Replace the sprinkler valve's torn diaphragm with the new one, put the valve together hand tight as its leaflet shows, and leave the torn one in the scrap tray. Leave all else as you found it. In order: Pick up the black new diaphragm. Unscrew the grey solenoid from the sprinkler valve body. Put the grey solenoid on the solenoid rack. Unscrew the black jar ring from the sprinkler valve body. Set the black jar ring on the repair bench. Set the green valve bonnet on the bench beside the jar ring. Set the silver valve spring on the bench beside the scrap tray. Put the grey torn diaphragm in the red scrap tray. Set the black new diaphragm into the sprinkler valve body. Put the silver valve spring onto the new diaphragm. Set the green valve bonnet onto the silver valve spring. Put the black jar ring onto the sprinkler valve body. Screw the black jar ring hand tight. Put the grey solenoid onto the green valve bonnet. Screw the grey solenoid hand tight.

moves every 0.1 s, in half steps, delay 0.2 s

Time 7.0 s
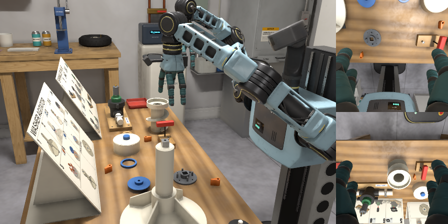C522 R521573571500600500527500404112t519434631i519566631m481566631r481434631e579554607 L507581482500600500472500596112t519566631i519434631m481434631r481566631e568562452

R503498498 L503500498
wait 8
Lt500499500i500501500m500501500r500499500
L510498493
L517498486
L530500473t500494502i500509503m500509503r500491503
L544502458t500496500i500504500m500504500r500496500
L560502443t500490503i500515504m500515504r500485504e539472392
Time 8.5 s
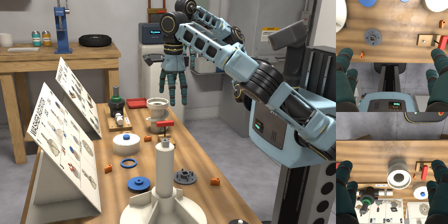C522 R521573571500600500527500404112t519434631i519566631m481566631r481434631e579554607 L509581480500600500472500596111t519564631i519436632m481436632r481564632e568560447

L572504431t500499499i500501499m500501499r500499499
L582504421t500499499
L584506417t500495501i500508501m500508501r500492501
L583510411t500498499i500500498m500500498r500500498e567502395
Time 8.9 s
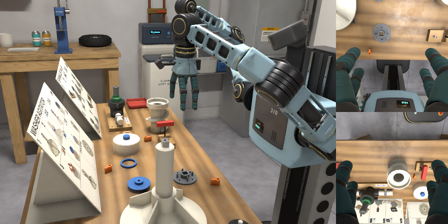C522 R521573571500600500527500404112t519434631i519566631m481566631r481434631e579554607 L519582470499600500472500596099t519558632i519443633m481443633r481557633e576556427

L579514409t500498499i500501498m500501498r500499498
L573520403i500499498m500499498r500501498
L567522398t500497499i500502499m500502499r500498499
L557526395t500496500i500504500m500504500r500496500
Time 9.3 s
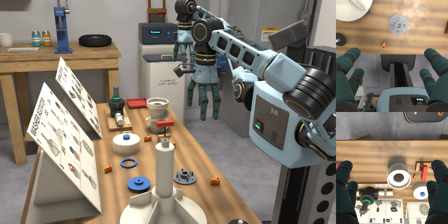C522 R521573571500600500527500404112t519434631i519566631m481566631r481434631e578554607 L532585455499600500472499596094t519555631i519445631m481445631r481555631e587558409

L552530393t500495500i500505500m500505500r500495500
L548536398t500495500i500505500m500505500r500495500e564542433
L546542400t500495500i500505500m500505500r500495500
L545550402t500495500i500505500m500505500r500495500
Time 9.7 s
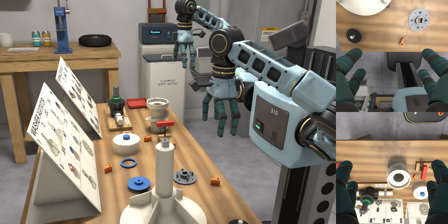C522 R521573571500600500527500404112t519434631i519566631m481566631r481434631e578554607 L541590437499600501472499596084t519550631i519450631m481450631r481550631e598565395

L545556405t500495500i500505500m500505500r500495500
L540560408t500495500i500505500m500505500r500495500
L536560413t500495500i500505500m500505500r500495500
L531556424t500495500i500505500m500505500r500495500
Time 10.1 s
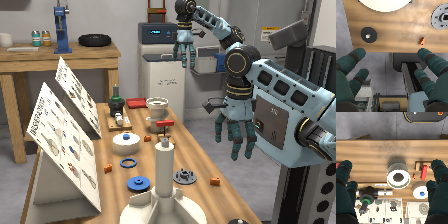C522 R521573571500600500527500404112t519434631i519566631m481566631r481434631e578554607 L548599421499600501472499596072t519544631i519455631m481455631r481545631e609574386

R501500502 L526550437t500496500i500505500m500505500r500495500
L518538455t500493500i500510500m500510500r500490500
L512526471t500484498i500523497m500523497r500477497
L506514484t500501500i500501500m500501500r500499500
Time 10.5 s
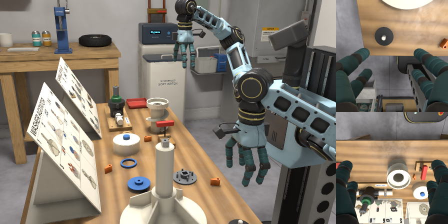C522 R521573571500600500527500404112t519434631i519566631m481566631r481434631e578554607 L552608409500600501472499596060t519538631i519462631m481462631r481538631e617583381

Lt500505500i500494500m500494500r500506500
hold
L503498501
hold
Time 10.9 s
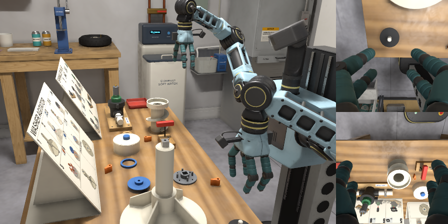C522 R521573571500600500527500404112t519434631i519566631m481566631r481434631e578554607 L553610407500600500472500596055t519536631i519466631m481466631r481534631e618584381

Li500499500m500499500r500501500
hold
hold
L503498501
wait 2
L503504501t500499500i500501500m500501500r500499500
L503512501
L502524499t500492500i500512499m500512499r500488499
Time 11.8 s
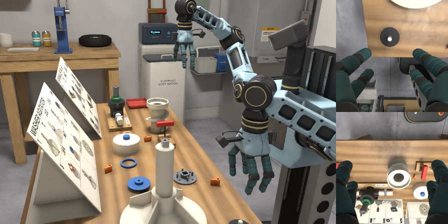C522 R521573571500600500527500404112t519434631i519566631m481566631r481434631e578554607 L553610407500600500472500596059t519538631i519462631m481462631r481538631e618584381

L502534499t500495500i500505500m500505500r500495500
L502548496t500495500i500505500m500505500r500495500
L504560495t500495499i500507499m500507499r500493499
L506568494501500502500t500485496i500523494m500523494r500477494
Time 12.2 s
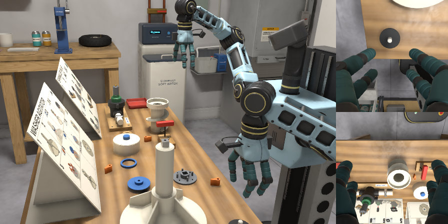C522 R521573571500600500527500404112t519434631i519566631m481566631r481434631e578554607 L553615407500600500472500596047t519532631i519469631m481469631r481531631e619587380

L506570494t500496500i500505500m500505500r500496500
L504562495t500497501i500501501m500501501r500499501
L503552498t500497501i500505500m500505500r500495500
L503536498t500487496i500519493m500519493r500480493
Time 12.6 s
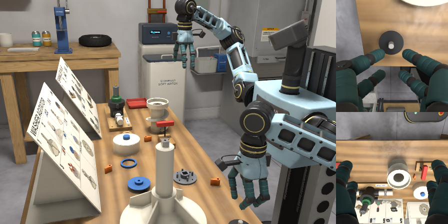C522 R521573571500600500527500404112t519434631i519566631m481566631r481434631e578554607 L553627406500600501472499596029t519524630i519479630m481479630r481521630e622591379

L504522499t500498500i500503500m500503500r500496500
L503510501t500503502i500493503m500493503r500507503
hold
Li500492502m500492502
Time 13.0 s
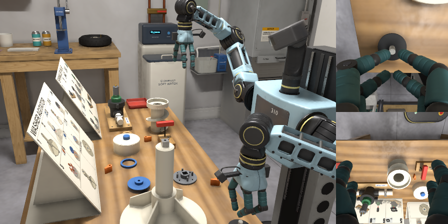C522 R521573571500600500527500404112t519434631i519566631m481566631r481434631e578554607 L554632405499600501472499596017t519519630i519486629m481486629r481514629e624593379

hold
Lr500502500
hold
hold
L503500501501500497500
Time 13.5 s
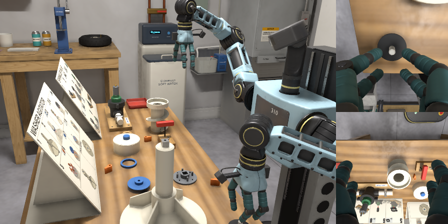C522 R521573571500600500527500404112t519434631i519566631m481566631r481434631e578554607 L554632405499600501472499596027t519522631i519478631m481478631r481522631e624593379

L504502502501500494500e496490501
L507506503502500489500
L509508503503500486500
L512510504505500482500
L511514505506500479500
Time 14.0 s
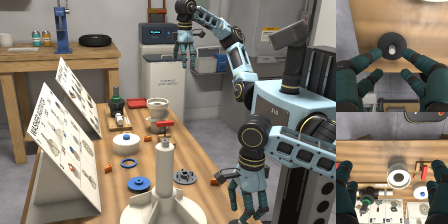C522 R521573571500600500527500404112t519434631i519566631m481566631r481434631e578553608 L554633406503600501472500596027t519522631i519478631m481478631r481522631e622592379

L507518503508500476500
L504522502506500479500
L501524502
L503522501
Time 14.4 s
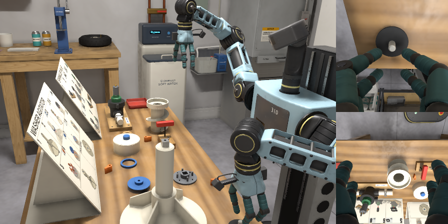C522 R521573571500600500527500404112t519434631i519566631m481566631r481434631e578553608 L556635406514599504472500596027t519522631i519478631m481478631r481522631e619591379

L503520501
L503516501
L501512502500500500500
hold
